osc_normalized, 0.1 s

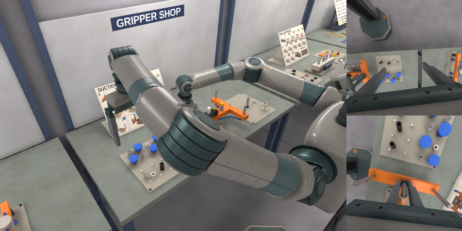R 663 102 112, 0 0 -100, 100 2 0, 25. L 544 472 376, 0 0 -100, 0 100 0, 128. Base. Camera 9 785 887, 59 -55 -59, -69 -73 -2

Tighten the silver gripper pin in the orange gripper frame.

[-0.004, -0.005, -0.001, -0.009, 0.010, -0.332, 1.00, 0.000, 0.000, 0.000, 0.000, 0.000, 0.000, -1.00, 0.000, 0.000, 0.000]
